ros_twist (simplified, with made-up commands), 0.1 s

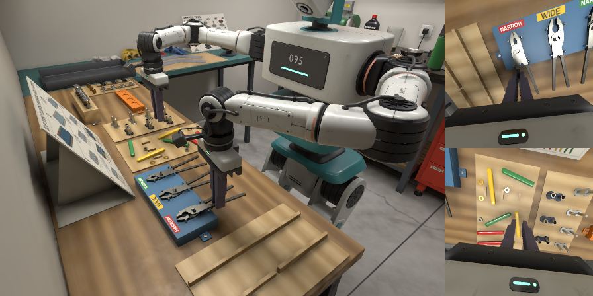R 422 -362 93, 0 0 -100, 0 -100 0, 18. L 473 90 50, 0 0 -100, -13 -99 0, 7. Base. Camera 763 508 521, -50 -69 -53, -81 58 1

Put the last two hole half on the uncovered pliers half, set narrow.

right_twist: {linear: {x: 0.000, y: 0.000, z: 0.000}, angular: {x: 0.00, y: 0.00, z: 0.00}}
right_gripper: {position: 0.018}
left_twist: {linear: {x: -0.002, y: 0.001, z: -0.015}, angular: {x: 0.00, y: 0.00, z: 0.00}}
left_gripper: {position: 0.000}
cmd_vel: {linear: {x: 0.000, y: 0.000}, angular: {z: 0.00}}
